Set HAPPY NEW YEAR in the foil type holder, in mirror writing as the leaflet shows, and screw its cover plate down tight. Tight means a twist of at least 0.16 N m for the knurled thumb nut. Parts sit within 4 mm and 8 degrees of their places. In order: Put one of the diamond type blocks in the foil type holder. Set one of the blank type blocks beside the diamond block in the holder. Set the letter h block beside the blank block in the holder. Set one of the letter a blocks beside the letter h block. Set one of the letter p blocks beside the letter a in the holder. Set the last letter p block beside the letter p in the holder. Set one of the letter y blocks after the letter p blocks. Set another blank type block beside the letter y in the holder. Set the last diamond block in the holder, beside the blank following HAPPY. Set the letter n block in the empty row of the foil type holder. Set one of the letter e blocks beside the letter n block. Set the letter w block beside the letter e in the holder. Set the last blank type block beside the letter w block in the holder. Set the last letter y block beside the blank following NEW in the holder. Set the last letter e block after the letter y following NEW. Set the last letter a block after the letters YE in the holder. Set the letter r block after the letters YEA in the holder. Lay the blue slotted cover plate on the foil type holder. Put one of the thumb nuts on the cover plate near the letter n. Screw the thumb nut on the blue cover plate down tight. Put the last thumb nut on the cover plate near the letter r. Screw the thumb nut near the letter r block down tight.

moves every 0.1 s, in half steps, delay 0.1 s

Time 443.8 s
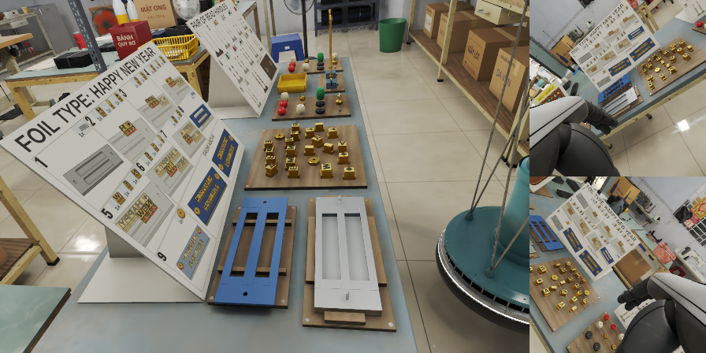C535 R566517445500600500401500487096t515488623i521606624m504606625e615517496 L609541356500600500599500514096t515512623i521394624m504394625e694524336

hold
B503501496
B512504486
B524508472
B536512459
B546515447
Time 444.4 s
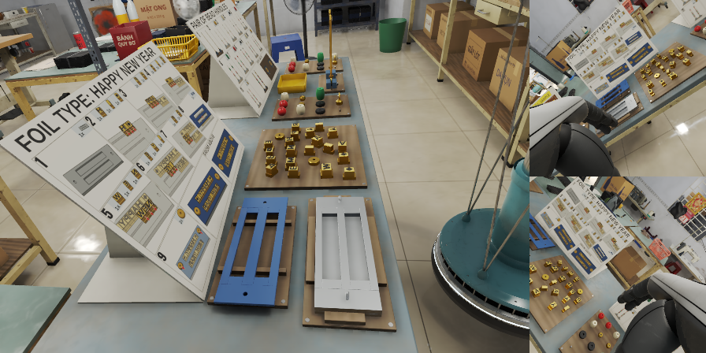C535 R559517450500600500400500495096t515488623i521606624m504606625e611517497 L594541358500600500600500506096t515512623i521394624m504394625e677524331

B553516439
B558517433
B560518431
B559518431
B556517434
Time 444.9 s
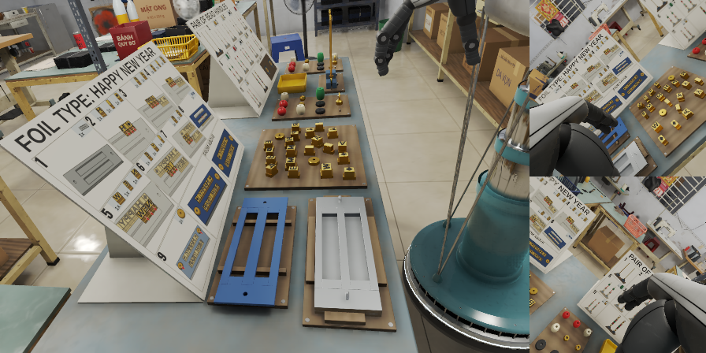C535 R534517469500600500402500520096t515488623i521606624m504606625e597517502 L545541371500600500598500481096t515512623i521394624m504394625e619524325

B551515440
B544513450
B534511461
B522508473
B510504487
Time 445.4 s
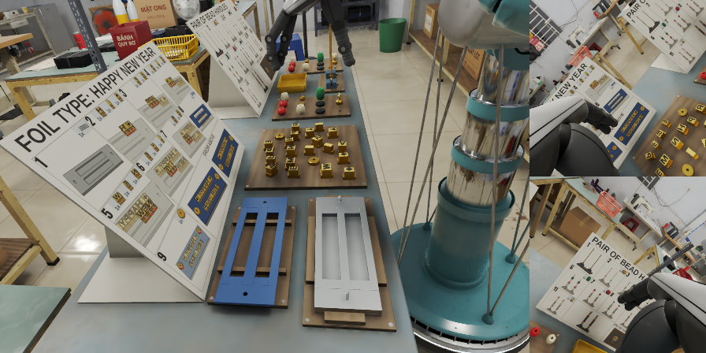C535 R521517486501600500407501536096t515488623i521606624m504606625e589517507 L515541387501600500593499464096t515512623i521394624m504394625e583524328

hold
hold
hold
hold
hold
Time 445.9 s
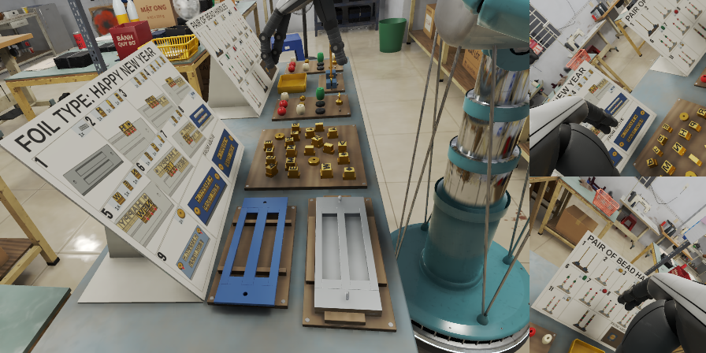C535 R521517487500600500407500537096t515488623i521606624m504606625e588517508 L514541388500600500593500463096t515512623i521394624m504394625e579524329

hold
hold
Lm500503500
Li498500500m500520498
Li496500500m500547483
Li495500500m502555459
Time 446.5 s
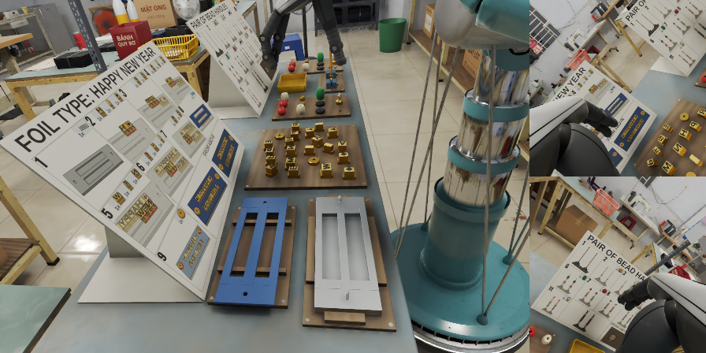C535 R521517487500600500407500537096t515488623i521606624m504606625e588517508 L514541388500600500593500463091t515512623i519394624m504419621e578524329

Lm502538455
Li498500500m502515468
hold
hold
L507516498500498500500t500499500i500501500m500500499
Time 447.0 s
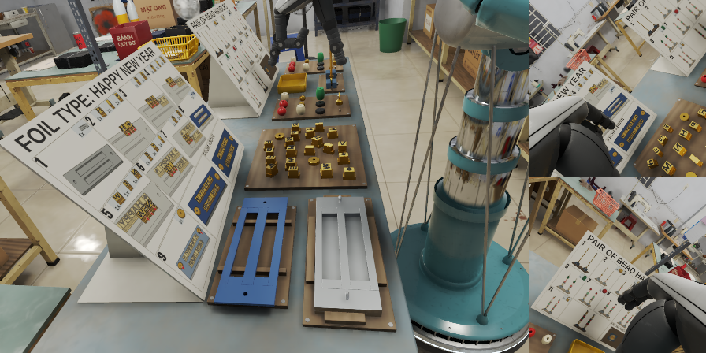C535 R521517487500600500407500537096t515488623i521606624m504606625e588517508 L514541388500600500593500463072t515512623i516395624m506457575e578524329

L513532492500494500500t500495501i500504501
L521544488500492500500t500495501i500504501
L525550486500490500500t500492501i500508501
L526556485500490500500t500493501i500508501
L526562485500490500500t500492500i500508500
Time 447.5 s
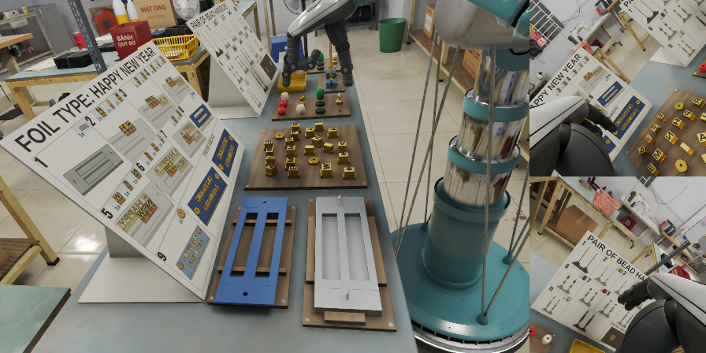C535 R521517487500600500407500537096t515488623i521606624m504606625e588517508 L520552385500600500595500470058t515503625i516404626m506457575e592524328

L528564486500488500500t500489500i500510500
L529564484500488500500t500489500i500512500
L529562484499488502500t500489500i500512500
L528560483500488500500t500496500i500504500m500500499
L526556485500490500500t501482498i501517498m500500497
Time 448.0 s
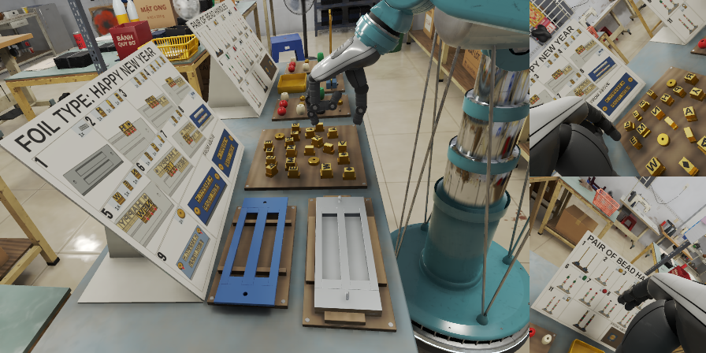C535 R521517487500600500407500537096t515488623i521606624m504606625e588517508 L527569381500600500598500480036t515489625i516419626m506457574e608523331

L525552484500490500500t500498500i500504500m500499500
L522546487500492500500t499496500i499504500m500500501
L518540489500494500500t499499500i499502500
L511524496
L504508498500498500500t500496500i500503500
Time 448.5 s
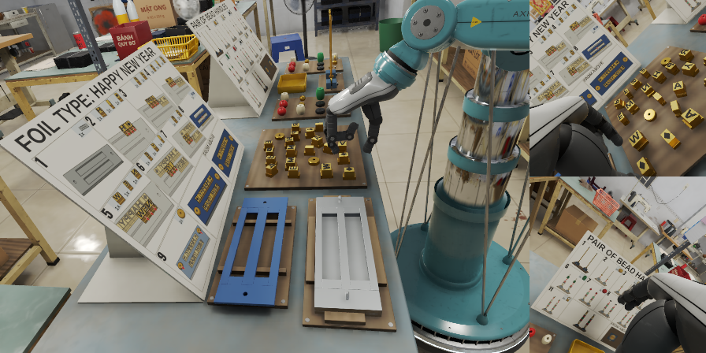C535 R521517487500600500407500537096t515488623i521606624m504606625e588517508 L532580378501600500599499487024t515481624i515428625m506457574e615522333

L500500500t500496500i500503500
Lt501486497i501513497m500500497
Lt500499500i499500500m500499500
Lt500502501i500496501m500500501
hold
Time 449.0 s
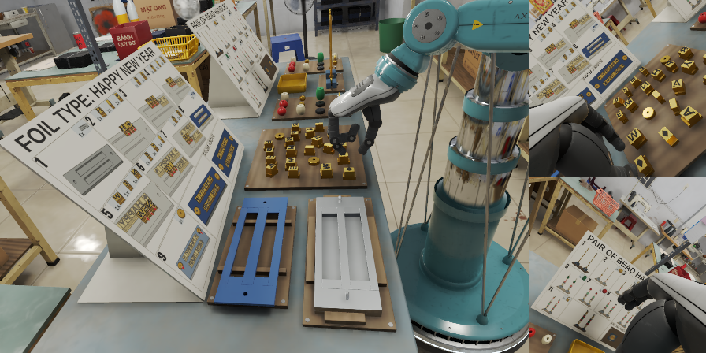C535 R521517487500600500407500537096t515488623i521606624m504606625e588517508 L532580378500600500599500487016t515475624i515432625m506456574e616522334

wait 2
Lt500499500i499501500
L500504500
L500510500
L500512500
L498512499
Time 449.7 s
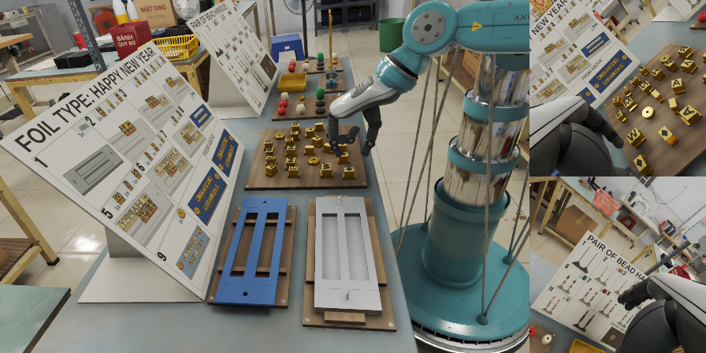C535 R521517487500600500407500537096t515488623i521606624m504606625e588517508 L532581378500600500599500487018t515476625i515430625m506457574e616522334

L498512499t500499500i500501500
L500512500500498500500
L500512500t500499500
L500514500i500501500
L499512502
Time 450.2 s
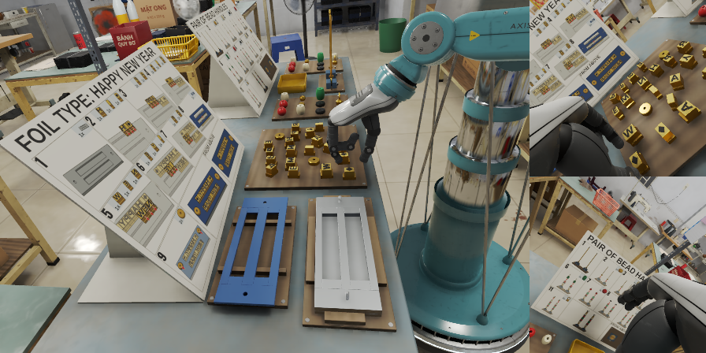C535 R521517487500600500407500537096t515488623i521606624m504606625e588517508 L532585378500600500599500488017t515475625i515431625m506457574e616523336

L499512502
L499512502
L499512502t500499500i500501500
L498512499
L498512499499498502500
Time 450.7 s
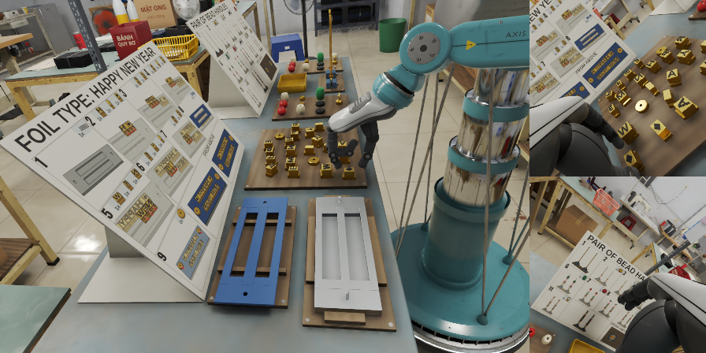C535 R521517487500600500407500537096t515488623i521606624m504606625e588517508 L532588378500600500599500488016t515475625i515432626m506457574e615524337

L500512500i500501500
L500512500
L500512500
hold
hold
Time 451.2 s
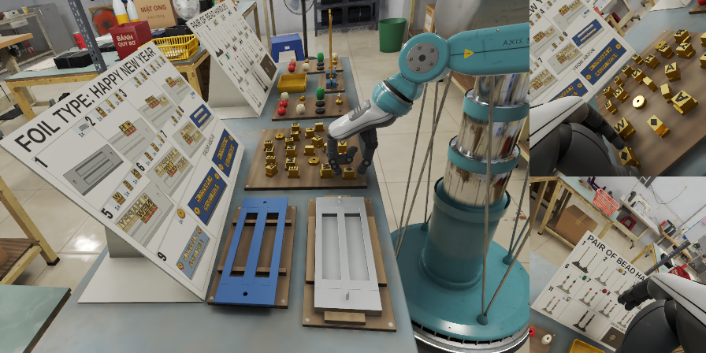C535 R521517487500600500407500537096t515488623i521606624m504606625e588517508 L532591378500600500599500489015t515474625i515432626m506457574e616525338

L500500500
hold
Lt500497500i500502500
Lt500496499i501504499m500500499
L499498502t500498500i500502500m500499500
Lt500495500i500505500
Lm500500501
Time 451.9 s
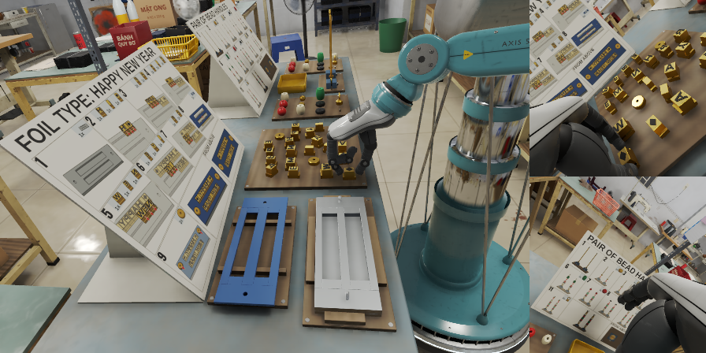C535 R521517487500600500407500537096t515488623i521606624m504606625e588517508 L531591378500600500599500489010t516471624i515436626m506456574e616525338

Lt499496500i500505500
Lt499500500i500502500
Lt500495498i501505498m500500499
Lt501490497i502510497m500500497
Lt502486496i502512496
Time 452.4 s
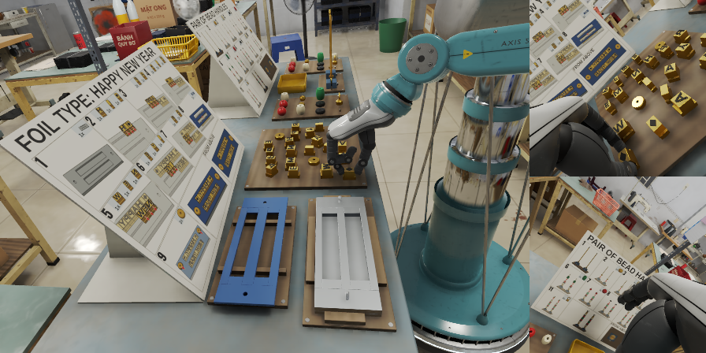C535 R521517487500600500407500537096t515488623i521606624m504606625e588517508 L531591379500600500599500489006t515468624i516439625m506456574e616525338

Lm500500497
Li501512496m500500497
Lm500500497
Li502512496m500500497
hold
Lm500500497
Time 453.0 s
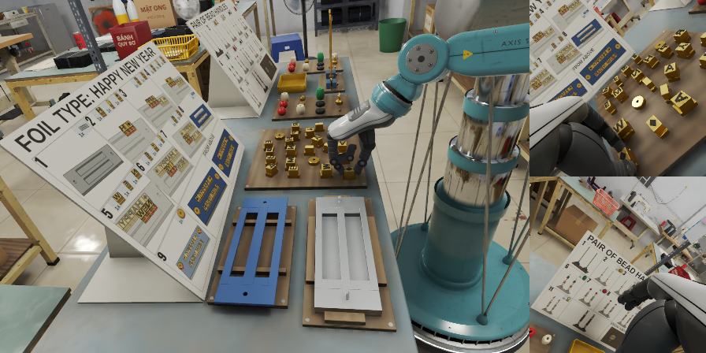C535 R521517487500600500407500537096t515488623i521606624m504606625e588517508 L531591379500600500599500489005t516467624i516440625m507456569e616525338

L500492500
L500484500m500500497
L500476500
L501470498m500500497
L499468494
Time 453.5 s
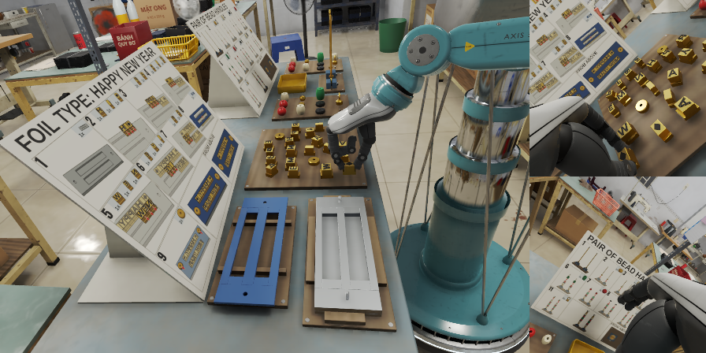C535 R521517487500600500407500537096t515488623i521606624m504606625e588517508 L531586378500600500599500489005t516467624i516440625m507456564e616524337

L496474485
L488484469
L482494457e481482458
L476498442
L470498433
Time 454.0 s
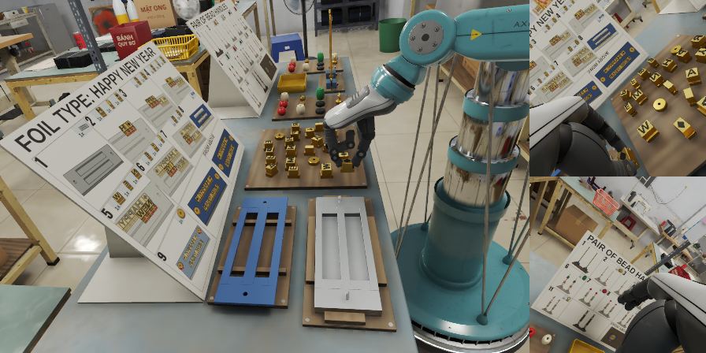C535 R521517487500600500407500537096t515488623i521606624m504606625e588517508 L528582369500600500599500489005t516467624i516440625m507456563e613520329

L467498430
L466498432
L471500438
L477502448500498500500
L484512461
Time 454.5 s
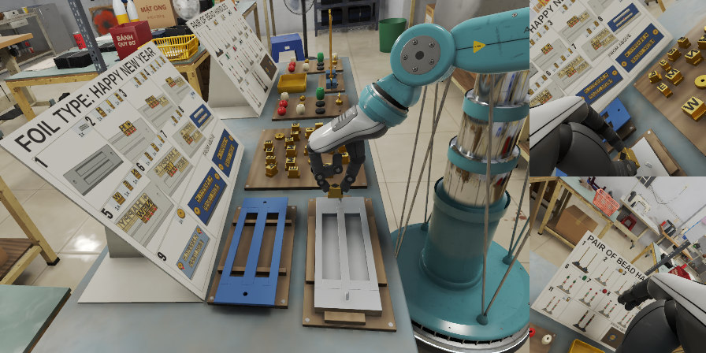C535 R521517487500600500407500537096t515488623i521606624m504606625e588517508 L520582353500600500599500489005t516467624i516440625m507456563e606513318

L489520474
L493522490
L494520498
L499512502
hold
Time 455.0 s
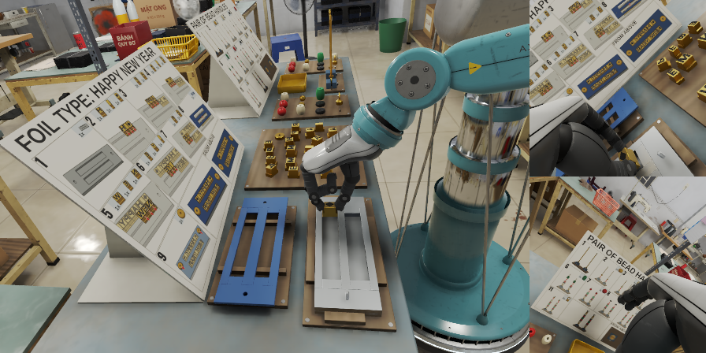C535 R521517487500600500407500537096t515488623i521606624m504606625e588517508 L518587349500600500599500490005t516467624i516440625m507456563e604514318

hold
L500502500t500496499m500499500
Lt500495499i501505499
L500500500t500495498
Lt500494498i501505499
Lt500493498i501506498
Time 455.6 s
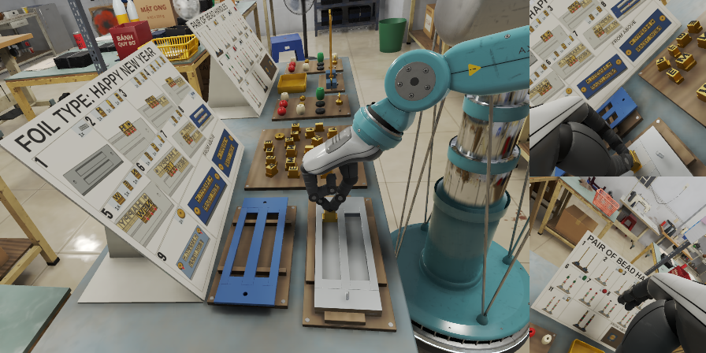C535 R521517487500600500407500537096t515488623i521606624m504606625e588517508 L518587349500600500599500490000t516459622i518448623m507455563e604514318

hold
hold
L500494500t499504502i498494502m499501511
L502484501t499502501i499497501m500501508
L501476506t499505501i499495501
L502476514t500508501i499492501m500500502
